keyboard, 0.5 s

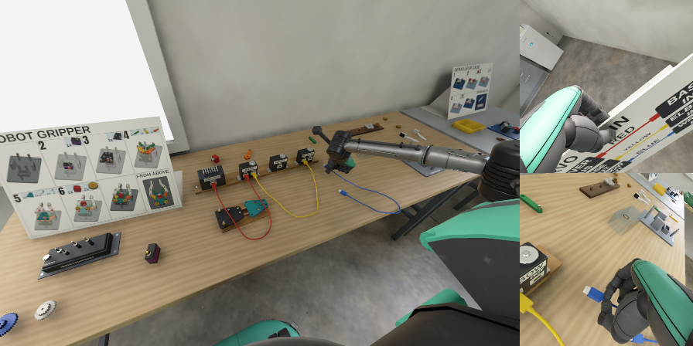R 300 499 537, -10 99 11, 84 3 54, 0, tips 17 39 106, 19 51 108, 6 45 63, -10 42 57, -22 42 52. L -604 154 -254, 15 99 -1, 98 -15 -8, 0, tips 14 -39 125, 19 -52 126, 4 -52 125, -14 -51 122, -27 -53 109. Base. Camera 534, 2 69 72, 100 -3 0

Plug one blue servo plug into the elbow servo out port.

R> a21 r5 s23 i1 e16 j3 middle 0 0 -1
